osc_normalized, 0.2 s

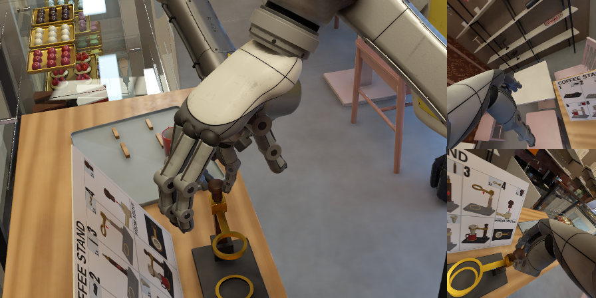R 475 -245 194, 0 1 -100, 42 -91 -1, 22, tips 15 31 134, 26 69 135, 7 70 134, -11 46 60. L 664 95 505, 0 0 -100, -100 0 0, 104, tips 9 10 133, 25 -112 135, 7 -113 135, -11 -113 131. Base. Camera 921 519 899, -42 -69 -58, -83 56 -7

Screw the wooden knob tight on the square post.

[-0.006, 0.000, -0.005, -0.006, -0.001, -0.655, 0.87, 0.000, 0.000, 0.000, 0.000, 0.000, 0.000, 0.000, 0.000, 0.000, 0.000, 0.000, 0.000, -0.002, 0.001, 0.001, 0.000, 0.000, 0.000, -1.00, 0.000, 0.000, 0.000, 0.000, 0.000, 0.000, 0.000, 0.000, 0.000, 0.000, 0.000, 0.000, 0.000, 0.000, 0.000]
